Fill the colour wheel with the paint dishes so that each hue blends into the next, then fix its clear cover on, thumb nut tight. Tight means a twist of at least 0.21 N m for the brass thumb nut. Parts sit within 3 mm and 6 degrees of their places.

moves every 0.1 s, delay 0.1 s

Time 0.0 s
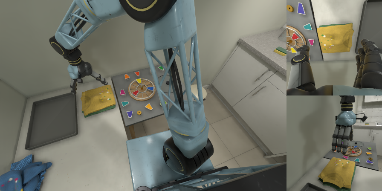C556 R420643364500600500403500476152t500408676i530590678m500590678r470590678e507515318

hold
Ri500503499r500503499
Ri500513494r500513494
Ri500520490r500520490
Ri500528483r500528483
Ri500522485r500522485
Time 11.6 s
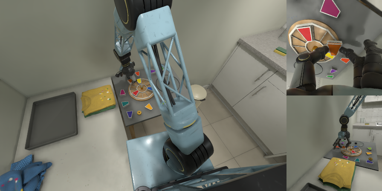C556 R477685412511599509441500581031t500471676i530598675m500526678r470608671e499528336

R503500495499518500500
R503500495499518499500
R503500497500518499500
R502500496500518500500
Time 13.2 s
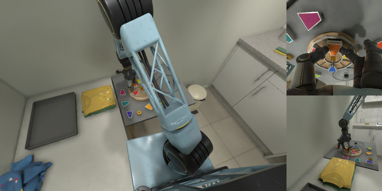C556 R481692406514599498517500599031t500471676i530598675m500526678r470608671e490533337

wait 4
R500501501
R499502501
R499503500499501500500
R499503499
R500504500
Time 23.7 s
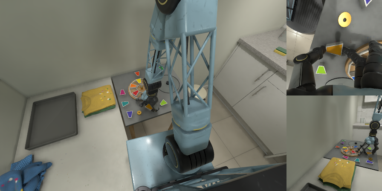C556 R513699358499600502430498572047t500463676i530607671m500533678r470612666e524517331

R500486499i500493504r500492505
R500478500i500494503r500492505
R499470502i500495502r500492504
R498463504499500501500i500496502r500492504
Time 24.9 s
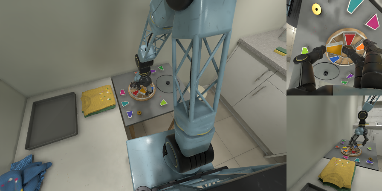C556 R499679385499600500427499568047t500463676i530595676m500533678r470595677e526513325

R481500539501498501500
R481500540501498500500
R480502539500498500500
R480503539500498501500
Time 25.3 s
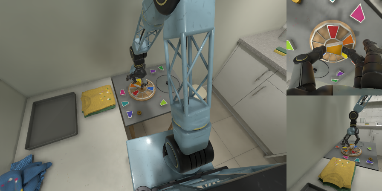C556 R491679402499600500425499566047t500463676i530595676m500533678r470595677e522520335

R484509534501498501500
R489519527
R493525517501499500500
R498525507
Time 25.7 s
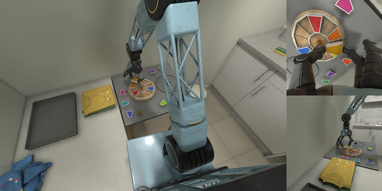C556 R485686414498600499423499564047t500463676i530595676m500533678r470595677e518529346

R500519501
R501513499
R500507500
R500502499
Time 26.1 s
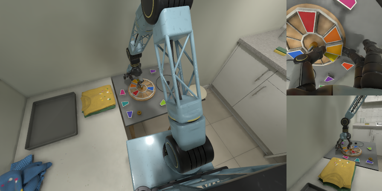C556 R485693414498600500423499564047t500463676i530595676m500533678r470595677e517532350

hold
hold
hold
R500500500
R500501500
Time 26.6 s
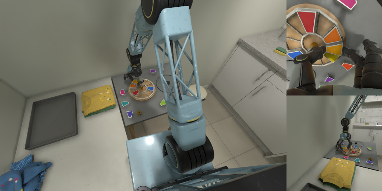C556 R485693414498600500423498564047t500463676i530595676m500533678r470595677e516532350

R500501500500501500500
R500502500
R500502500
R500503500
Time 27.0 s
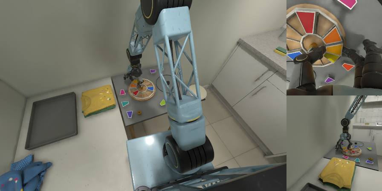C556 R485694414498600500424498565047t500463676i530595676m500533678r470595677e516532350

R500503500
R500503499
hold
hold
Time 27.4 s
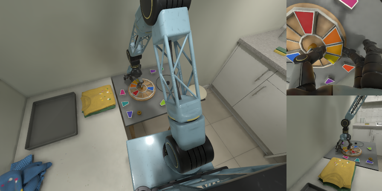C556 R485695414498600500424498565047t500463676i530595676m500533678r470595677e516533351

R500501499
hold
hold
R500500500
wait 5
Rt500505499m500492498
Rt500501500m500499500
Rt500499500m500501500
hold
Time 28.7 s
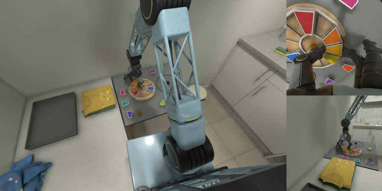C556 R485695414498600500424498565049t500462676i530595676m500535679r470595677e516533351

Rt500499500m500501500
Rt500498500
Rt500495500m500504500
Rm500503500
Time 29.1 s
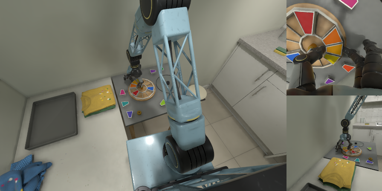C556 R485695414498600500424499565052t500461676i530595676m500536679r470595677e516533351

Rt500495500
Rt500495500
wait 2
R501496499t500500499i500529481m500497499r500530480
R502490499t500505499i500526483m500493498r500527483
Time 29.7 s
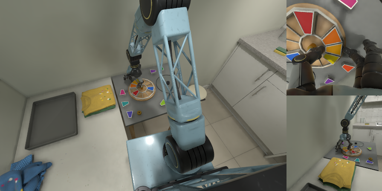C556 R485695414499600500424499565057t500458676i530596676m500538679r470596676e516533351

R502482500t500508498i500512492m500489497r500513492
R502477502501498500500t500508499i500494504m500490498r500493505
R509476507501493500500t500499500i500507494m500505501r500506495
R517479513501488499500t500497501i500510492m500508502
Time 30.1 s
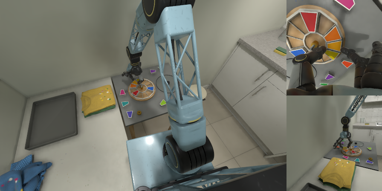C556 R486687415498600501422498563040t500465675i530614666m500528676r470614666e519528346

R523488517501485499500
R524496517501483499500
R525500517501483498500
R525500519501483498500
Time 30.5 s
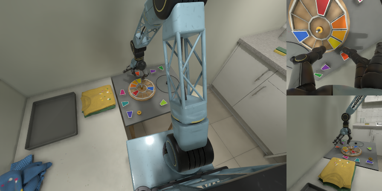C556 R496682422499600503409498542051t500462676i530624657m500536678r470624657e527528348

R523500518502483499500
R524500517502483499500
R523499516502483499500
R523499517502483499500
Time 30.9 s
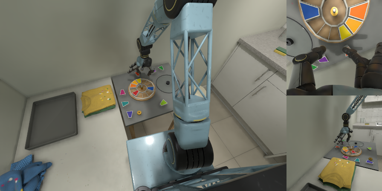C556 R506682430500600505401500517052t500462676i530624657m500536678r470625657e535530352

R524499517502483500500
R526498517502484500500
R528498520502484500500
R530500523503484500500
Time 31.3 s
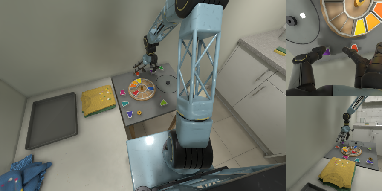C556 R517681438499600508400500491052t500462676i530624657m500536678r470625657e546532354

R532503526503485500500
R533504527502486501500
R533505528502486501500
R534505528502487501500
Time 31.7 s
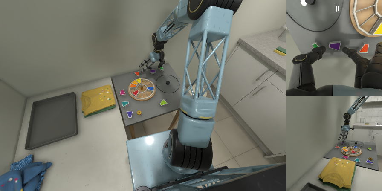C556 R531683449497599510405500468052t500462676i530624657m500536678r470625657e559538359

R532508527502488501500
R528512525502489501500
R518517518502493500500
R508520510501497500500
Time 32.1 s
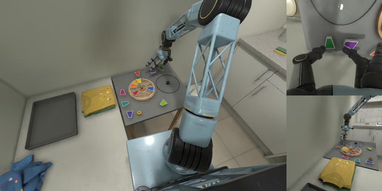C556 R543687460493599511412500452052t500461676i530624657m500536678r470625657e569547365

R501515504501499500500
R499509502
hold
hold
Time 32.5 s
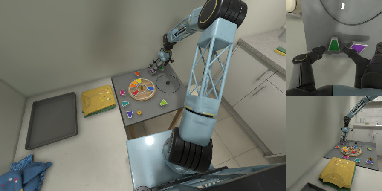C556 R544693463493599512413500450052t500461676i530624657m500536678r470625657e570550368

R500500500
hold
hold
R500501500
R500503500
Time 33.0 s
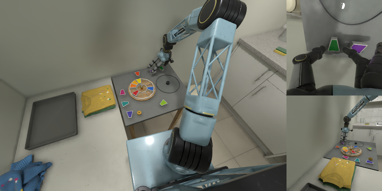C556 R544693463493599512413500451052t500461676i530624657m500536678r470625657e570550368

R500504500
R500505500
R500505500
R500506500
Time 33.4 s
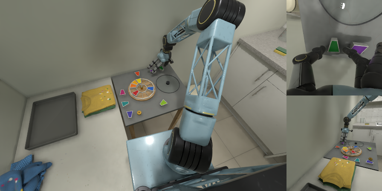C556 R544695463493599512413500451052t500461676i530624657m500536678r470625657e570551368

R500506500
R500505500
R500505501
R500505500500500499500
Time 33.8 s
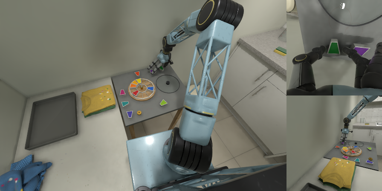C556 R544698463493599512413500451052t500461676i530624657m500536678r470625657e570553370

R500504500
R499503500
hold
hold
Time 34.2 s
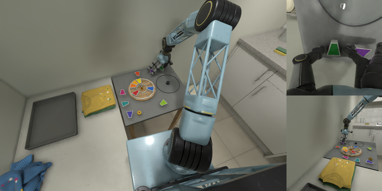C556 R544699463494599512413501451052t500461676i530624657m500536678r470625657e569553370

hold
Rt500502500m500498500
Rt500505500m500495500
Rt500509500m500491500
Rt500511500m500489500
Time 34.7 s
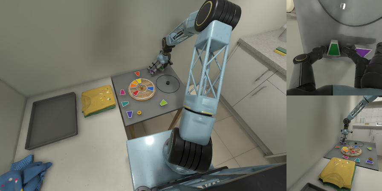C556 R544699463494599512413501451043t500465676i530624657m500532678r470625657e569553370

Rt500502500i500499501m500496499r500499500
Rt500505499i500494505m500492498r500496503
Rt500506498i500493506m500491497r500493506
Rt500504499i500492506m500495499r500492506
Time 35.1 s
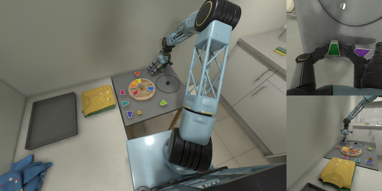C556 R544699463494599512413501451031t500470675i530620661m500525677r470621660e569553370

Ri500492506r500492506
Ri500492506r500492506
Ri500492505r500492505
Ri500493505r500492505
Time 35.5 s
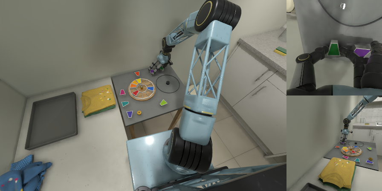C556 R544699463494599512413501451032t500471675i530611668m500526677r470611668e569553370

Ri500494503m500495499
Ri500505496r500505496
Ri500505497r500505496
Ri500505497r500505496
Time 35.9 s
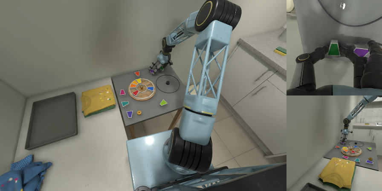C556 R544699463494599512413501451031t500471675i530611667m500526678r470612666e569553370

Ri500505496r500505496
Ri500505496r500505496
hold
Ri500505496
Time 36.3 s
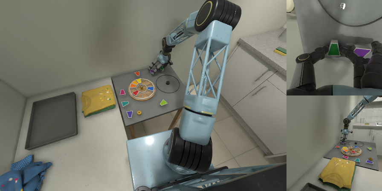C556 R544699463494599512413501451031t500471675i530616663m500526678r470617662e569553370

hold
hold
hold
R500496500
